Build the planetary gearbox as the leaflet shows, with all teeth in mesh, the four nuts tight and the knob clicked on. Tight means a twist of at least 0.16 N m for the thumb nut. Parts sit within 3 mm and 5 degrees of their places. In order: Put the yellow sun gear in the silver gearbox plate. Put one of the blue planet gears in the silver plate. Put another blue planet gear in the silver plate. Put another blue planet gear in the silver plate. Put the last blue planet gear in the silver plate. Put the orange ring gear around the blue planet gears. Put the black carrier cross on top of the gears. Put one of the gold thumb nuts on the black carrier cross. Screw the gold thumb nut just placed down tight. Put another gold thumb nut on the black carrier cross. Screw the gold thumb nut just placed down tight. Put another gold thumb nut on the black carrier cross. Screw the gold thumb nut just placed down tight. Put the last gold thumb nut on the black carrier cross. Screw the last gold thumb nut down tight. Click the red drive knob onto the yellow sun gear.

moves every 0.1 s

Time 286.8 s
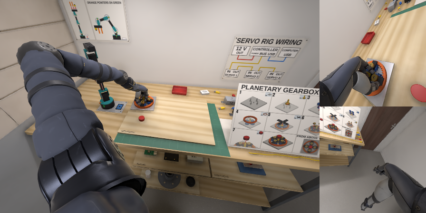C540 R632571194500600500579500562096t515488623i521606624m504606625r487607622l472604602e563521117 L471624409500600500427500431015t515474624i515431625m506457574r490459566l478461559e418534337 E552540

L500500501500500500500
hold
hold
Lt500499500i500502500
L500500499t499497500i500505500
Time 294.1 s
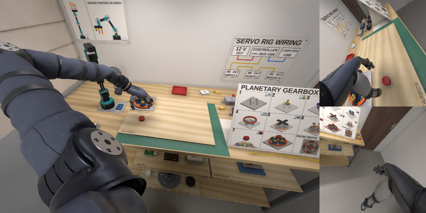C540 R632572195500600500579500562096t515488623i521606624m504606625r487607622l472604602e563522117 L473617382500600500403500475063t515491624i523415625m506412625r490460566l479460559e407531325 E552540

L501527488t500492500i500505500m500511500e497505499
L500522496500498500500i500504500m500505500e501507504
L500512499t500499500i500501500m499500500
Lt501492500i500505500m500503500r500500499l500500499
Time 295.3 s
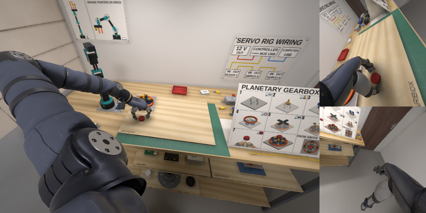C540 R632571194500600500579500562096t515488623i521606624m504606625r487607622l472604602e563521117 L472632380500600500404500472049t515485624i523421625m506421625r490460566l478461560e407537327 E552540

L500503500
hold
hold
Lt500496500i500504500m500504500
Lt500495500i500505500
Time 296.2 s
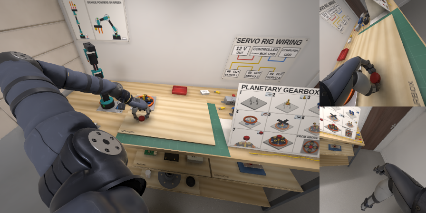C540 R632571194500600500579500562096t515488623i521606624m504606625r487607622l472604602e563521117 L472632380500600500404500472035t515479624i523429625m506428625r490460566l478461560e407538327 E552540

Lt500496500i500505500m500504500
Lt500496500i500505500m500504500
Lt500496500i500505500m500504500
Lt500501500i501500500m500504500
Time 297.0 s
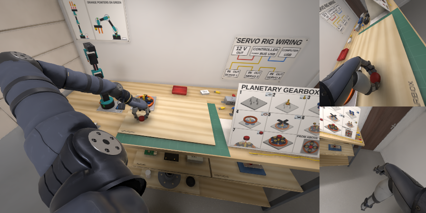C540 R632571194500600500579500562096t515488623i521606624m504606625r487607622l472604602e563521117 L472632380500600500404500472027t515475624i524433626m506433625r490460564l479461558e407538327 E552540

Lt501484496i499510497m500507497r500500497
L500498500t502484496m500508497r500500497l501500498
L500487500t502483496l501500498
L500473501r500500497l500500498
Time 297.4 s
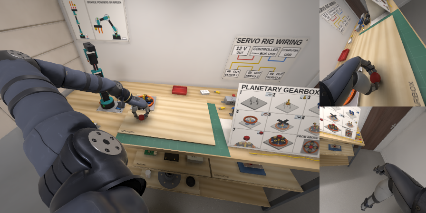C540 R632571194500600500579500562096t515488623i521606624m504606625r487607622l472604602e563521116 L472628380500600500404500472026t515475624i524434625m507434625r490460561l479461555e406537326 E552540

L501458503500497500500t502482495r500500497l500500498
L502451509500494500500t503481495i498510497l500500498e501476489
L508460527500491500500r500499497l500499498e509486504
L513475547499488500500l500499498e517501521
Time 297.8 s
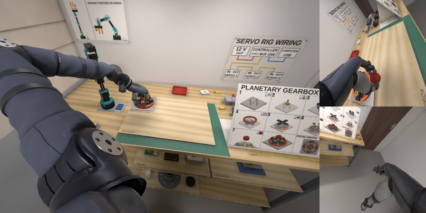C540 R632572195500600500579500562096t515488623i521606624m504606625r487607622l472604602e563521117 L475611389500600500407500463026t515475624i524434625m507434625r490460558l479460553e407529324 E552540

L511489559499487499500t502480494i498511497m499508497e519515529
L502497561500487499500r500499499l500499499
L492502553501489500500t503478493i498512496m499509497
L486504543501492500500r499499499l500499499
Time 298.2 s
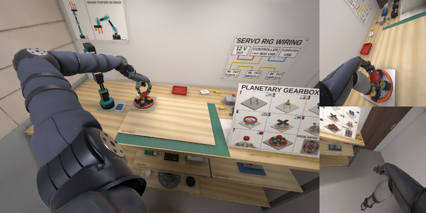C540 R632572194500600500579500562096t515488623i521606624m504606625r487607622l472604602e563521116 L474610411500600499415500447026t515475624i524433625m506434625r490459557l478459551e414538335 E552540

L488510528501495500500r499499499
L493516516t502479494i499513497r499498499
L497512507
hold
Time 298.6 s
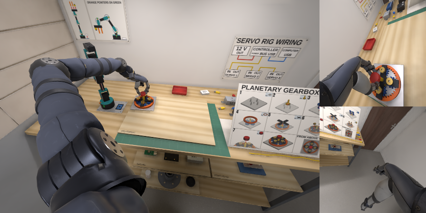C540 R632572194500600500579500562096t515488623i521606624m504606625r487607622l472604602e563521116 L472615418501600499417500445026t516474624i525433626m505434625r490457556l478458551e416545338 E552540

hold
hold
hold
hold
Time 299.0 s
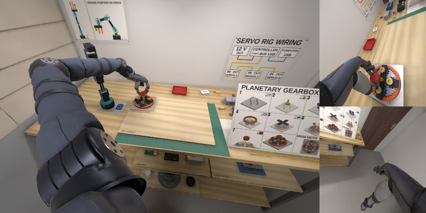C540 R632572194500600500579500562096t515488623i521606624m504606625r487607622l472604602e563521117 L472614418500600500417500445026t516474624i525434626m505434625r490457556l478458551e416545339 E552540

L502502500
L503503500
L503503499
hold
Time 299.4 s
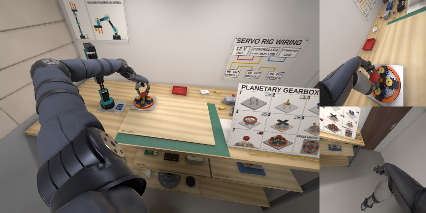C540 R632572194500600500579500562096t515488623i521606624m504606625r487607622l472604602e563521117 L473615418501600500417500445026t516474624i525434626m505434625r490457556l478458551e416546339 E552540

hold
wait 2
L499499500t500479494
hold
L499501501
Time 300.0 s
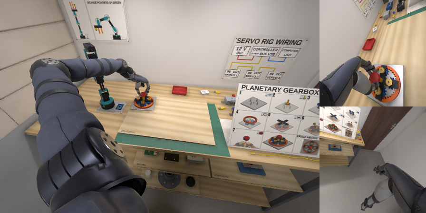C540 R632572194500600500579500562096t515488623i521606624m504606625r487607622l472604602e563521117 L472615418500600500417500445026t514475624i525434626m505434625r490457556l478458551e416546339 E552540

L499503501
L500504500
L501506499
L501508500t503479494
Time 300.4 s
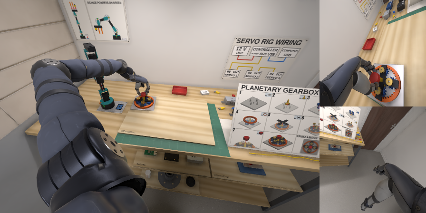C540 R632572194500600500579500562096t515488623i521606624m504606625r487607622l472604602e563521117 L472616418501600500417501445026t514475624i525434626m505434625r490457556l478458551e417546339 E552540

L501510500
L501512500
L501514499
hold
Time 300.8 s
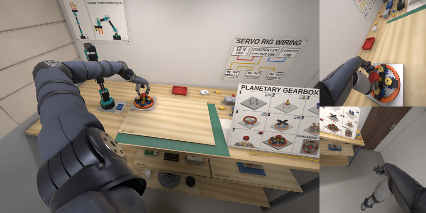C540 R632572194500600500579500562096t515488623i521606624m504606625r487607622l472604602e563521117 L472619418500600500417500445019t514471623i524437625m505435624r489457556l478458551e417548340 E552540

Lt503481494i498510497m501509497
Lt502481494m501507498
hold
hold
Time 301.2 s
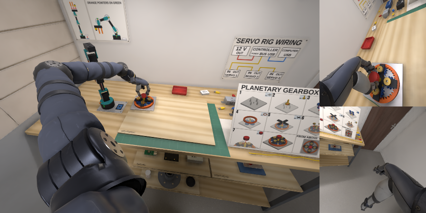C540 R632572194500600500579500562096t515488623i521606624m504606625r487607622l472604602e563521117 L472620418501600500417500445021t515472624i525436626m506436625r489457556l478458551e417548340 E552540

hold
L500500500
L500499500
L500497500
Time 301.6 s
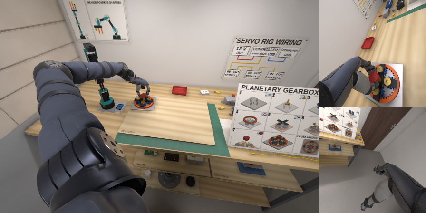C540 R632572194500600500579500562096t515488623i521606624m504606625r487607622l472604602e563521117 L472619418500600500417500445023t515473624i525435626m506434625r489457556l478458551e417548340 E552540

L501496500
L501496500
hold
hold
L500498500t501488497i498506498m500505498
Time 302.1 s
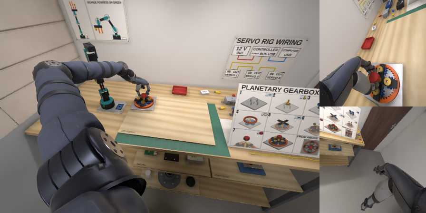C540 R632571194500600500579500562096t515488623i521606624m504606625r487607622l472604602e563521116 L473619418500600500416500445025t515474624i525435626m506434625r489457556l478458551e417547339 E552540

L500500500t500499500i500500501m500501500
Lt500501500i500498500m500498500
Lt500502500i500497500m500497500
Lt500503500i500497499m500496500
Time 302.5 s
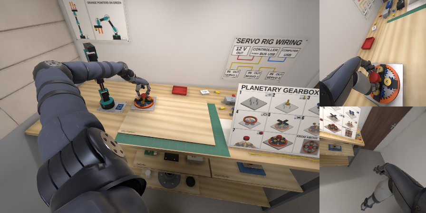C540 R632572194500600500579500562096t515488623i521606624m504606625r487607622l472604602e563521117 L473619418501600500417500445030t515477625i525432626m506431625r489457556l478458551e417548340 E552540

Lt500507500i500491500m500493500r500501502l500501501
Lt500511500i499488500m500489500r501504504l500502505
Lt500508500r500501505l500501504
Li499495499r500501503l501502504
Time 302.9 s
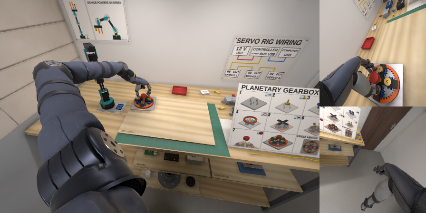C540 R632572194500600500579500562096t515488623i521606624m504606625r487607622l472604602e563521117 L473619418500600500417500445050t514486625i525421626m506421625r490460559l478460554e417548340 E552540

Lr500499505l501501504
Ll501501504
L500496499
L500489499r500500502
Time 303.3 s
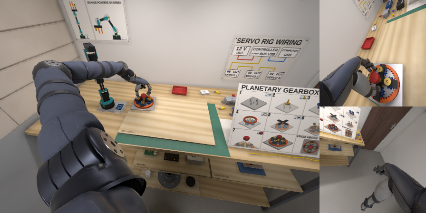C540 R632572194500600500579500562096t515488623i521606624m504606625r487607622l472604602e563521117 L473618418500600500417500445053t514487625i524419625m506420625r490459564l479461559e417547339 E552540

L500483497500503500500l500500501
L499482493500508500500r500501501
L498485486500514500500r500501501
L496490477500518500500
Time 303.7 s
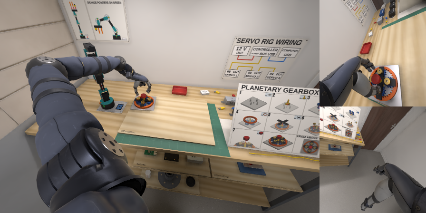C540 R632572194500600500579500562096t515488623i521606624m504606625r487607622l472604602e563521117 L472611413500600500409500458053t514487625i524419625m506420625r490460566l479461560e415544338 E552540

L496495477500515500500
L498497487
L500499496499502500500
hold
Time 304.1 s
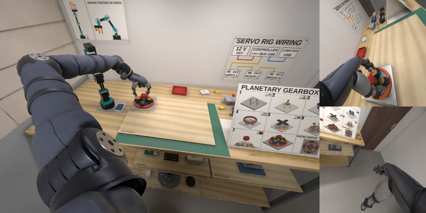C540 R632572194500600500579500562096t515488623i521606624m504606625r487607622l472604602e563521117 L471610408500600500406500467053t514487625i524419625m506420625r490460566l479461560e413541335 E552540

L500501501
hold
Li499499501m500501500
Lt501506501i498493502m499511495
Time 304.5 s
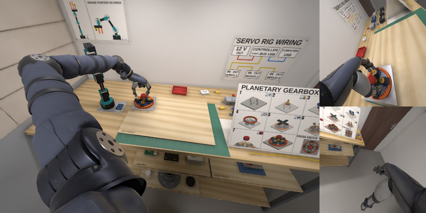C540 R632572194500600500579500562096t515488623i521606624m504606625r487607622l472604602e563521117 L471610409500600500406500467053t514487625i524419625m506420625r490460566l479461560e414542336 E552540

Lt501515501i495484501m499529479
Lt500521499i494479498m500534460
Lt500519498i494484497m501523457
Li496491497m501509475
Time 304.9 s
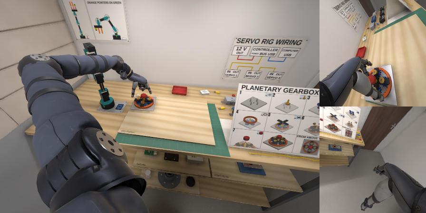C540 R632572194500600500579500562096t515488623i521606624m504606625r487607622l472604602e563521117 L471610409500600499406500467069t515510624i517396624m506456581r490460566l479461560e414542336 E552540

Lm501502491
Lm500500496
hold
hold
Lm500500499
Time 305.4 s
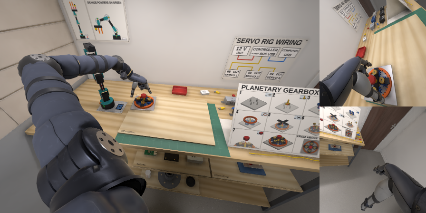C540 R632572194500600500579500562096t515488623i521606624m504606625r487607622l472604602e563521117 L471610409500600499406500467070t515512623i516398625m506457575r490460566l479461560e414542336 E552540

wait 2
Lt500489501i499507500
Lt500483501i499512500
Lt500485501
Lt500487500i500511500
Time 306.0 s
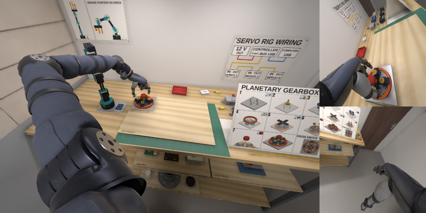C540 R632572194500600500579500562096t515488623i521606624m504606625r487607622l472604602e563521117 L471610409500600499406500467049t515497624i515409625m506457575r490460566l479461560e414542336 E552540

Lt500486500i500513500
Lt500486500i500513500
Lt500488500i500512500
Lt500491500i500511500
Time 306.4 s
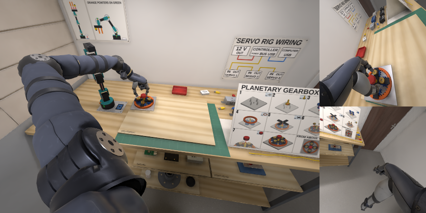C540 R632572194500600500579500562096t515488623i521606624m504606625r487607622l472604602e563521117 L471610409500600499406500467027t515482624i515424625m506457574r490460566l479461560e414542336 E552540

Lt500493500i500505500
Lt500498500i500505500
Li500501500
Lt500497499i500506499m500500499r500500499l500500499
Lt500499500i500501500m500499500r500500501l500499500
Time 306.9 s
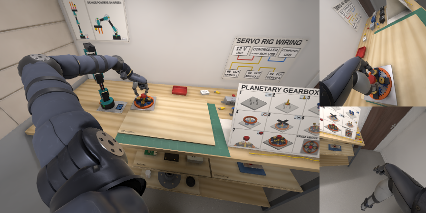C540 R632572194500600500579500562096t515488623i521606624m504606625r487607622l472604602e563521117 L471610409500600499406500467016t515475624i515432625m506457574r490460566l478461559e414542336 E552540

Lt501494499i501506499m500500499r500500499
L500503500t500500501i500499500m500500501r500500501
L500512500l501500500
L500521499
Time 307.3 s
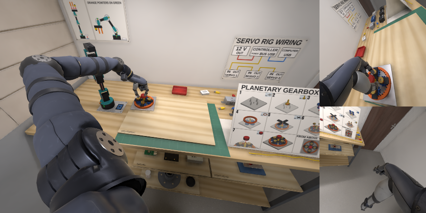C540 R632572194500600500579500562096t515488623i521606624m504606625r487607622l472604602e563521117 L471612409500600499406500467014t515474625i515433625m506457574r490460566l479460560e414543336 E552540

L500527500
L500527500
L500521500
L500514500
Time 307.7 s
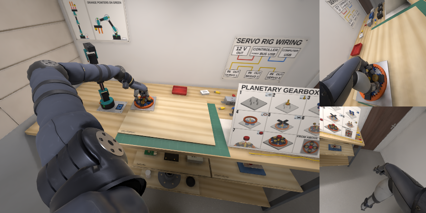C540 R632572194500600500579500562096t515488623i521606624m504606625r487607622l472604602e563521116 L471624408501600499406500467016t515475625i515432625m506457575r490460566l479461560e415547338 E552540

hold
hold
hold
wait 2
L500502501t500493499i500503500
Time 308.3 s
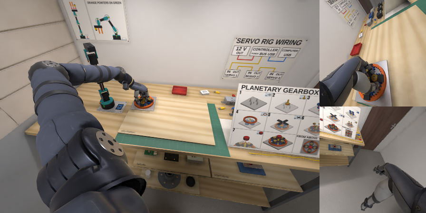C540 R632572194500600500579500562096t515488623i521606624m504606625r487607622l472604602e563521117 L471624409500600500406500467016t515475625i515432625m506457574r490460566l479461560e415547338 E552540

L500504502
hold
Lt500501500i500503500
Lt500501500i500503500
Li500503500
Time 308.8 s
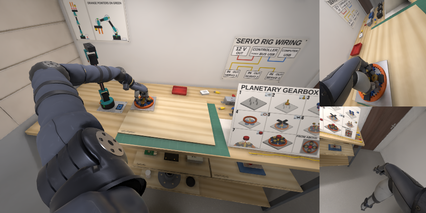C540 R632572195500600500579500562096t515488623i521606624m504606625r487607622l472604602e563521117 L472625409501600500405501467010t515472624i516436625m506457574r490460566l479461560e415548339 E552540

Li500504500
L499503501499502500500t500497499i500502499
L499503502499513500500t501488497i501509497m500500499r500500498l500500498
L499503502499526501500t502481494i503517494m500500497r500500497
L500502501500532500500t501480493i503519493r500500497l500500497
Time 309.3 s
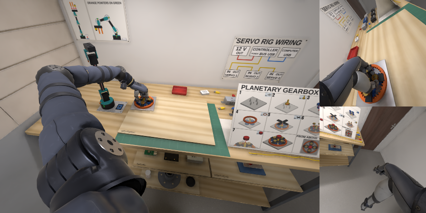C540 R632572194500600500579500562096t515488623i521606624m504606625r487607622l472604602e563521117 L471625409500600500401500486006t517468624i515437625m506457573r490460565l479461558e417553341 E552540

L500502501500531500500i503520493m500500497r500500497
L500502500499520500500t497482494m500500497r500500497l501500498
L500502499499508501500m500500497r500500497l501499498
Lt494483494m500500497r500500497l501499498
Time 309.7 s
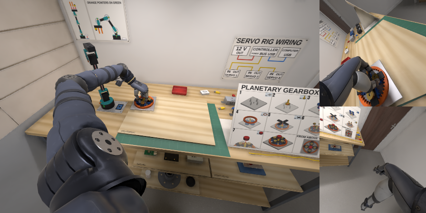C540 R632572194500600500579500562096t515488623i521606624m504606625r487607622l472604602e563521117 L471625409501600500401501514005t520467623i515437625m507457569r490460562l479460556e422561344 E552540

Lm500500497r500500497l500500498
L500502499500503500500t493483494m500500497l500500498
L500502500500515500500m500500497r500499498l500500498
L501502501500525500500
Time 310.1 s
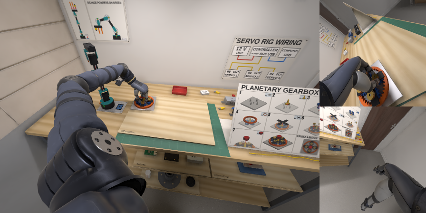C540 R632572194500600500579500562096t515488623i521606624m504606625r487607622l472604602e563521117 L471625409500600500403500523005t520467623i515437625m507457565r490460558l479460553e425564346 E552540

L501502501499519500500
Lt491483494i504521492m500499499r499499499l500499499
hold
L500501501501501500500t489484494i504522492m500499499
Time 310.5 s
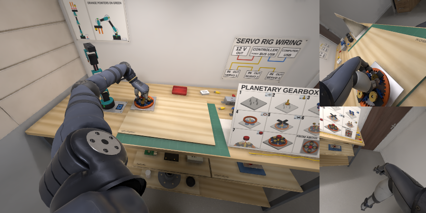C540 R632572195500600500579500562096t515488623i521606624m504606625r487607622l472604602e563521117 L471625409500600499407501538005t520467623i516437625m507456563r490459557l479459552e430568348 E552540

L501501502501501500500t491484494m500499499r500499499l500499499
hold
L501501503t493488496i502516494
Lt498496499i501505499
Lt500501500i500499500m500501501r500501501l500501501
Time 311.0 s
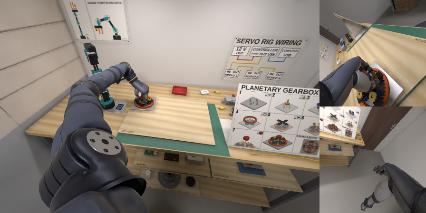C540 R632572195500600500579500562096t515488623i521606624m504606625r487607622l472604602e563521117 L471625409500600500408500539007t519468624i516437625m507455562r490458556l478458551e430568348 E552540

Lt499502500i500498500
Lt499503500i500497500
hold
hold
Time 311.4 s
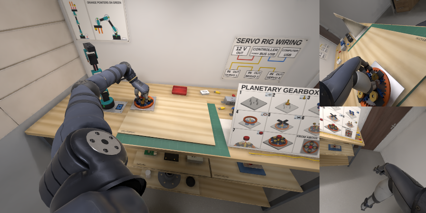C540 R632572194500600500579500562096t515488623i521606624m504606625r487607622l472604602e563521117 L472625409500600500408500539011t520471624i516433625m507456563r490459557l478459552e430568348 E552540

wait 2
L499500500
hold
L500500500t499501500
Lt498502500m500501505r500500503l500500502
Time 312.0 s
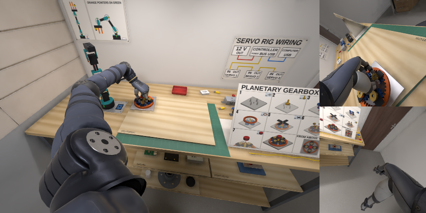C540 R632572194500600500579500562096t515488623i521606624m504606625r487607622l472604602e563521117 L471625409500600500408500539011t520471624i516433625m507456563r490459557l478459552e430568348 E552540

Lt496504501i499498500m500500506r500501504l500500503
Lm500500506l501501503
L500500500500498500500m500500506r500500505
L499499499500489500500t499501500m500500502r500500504l501502504
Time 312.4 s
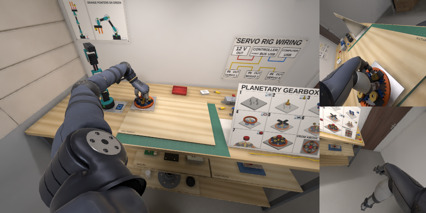C540 R632572194500600500579500562096t515488623i521606624m504606625r487607622l472604602e563521117 L472625409500600500407500538016t516475625i515431625m507456571r490460562l478460555e430568348 E552540

L498499498500478500500m499500502r500499503
L498498497500472500500m499500502r500500502
L499499498500471500500r500500502l500500502
L499500500500471500500
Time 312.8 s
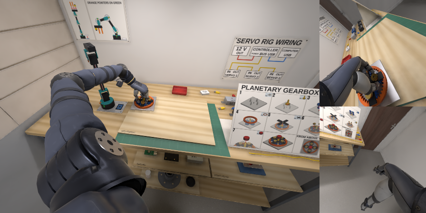C540 R632572194500600500579500562096t515488623i521606624m504606625r487607622l472604602e563521117 L471625409500600500400500503017t515475625i515431625m506457573r490460566l479461559e420557343 E552540

L499500500500473499500
L499501500500483499500
hold
hold
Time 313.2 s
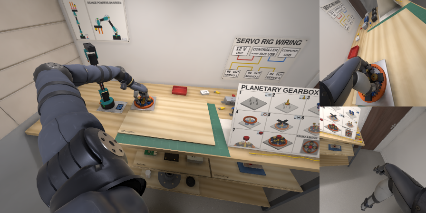C540 R632572194500600500579500562096t515488623i521606624m504606625r487607622l472604602e563521117 L471625409501600500403501477017t515475624i515431625m506457574r490460566l478461560e416549340 E552540

hold
L500502501t500495500i500505500
L501502501
Lt500495500i500505500
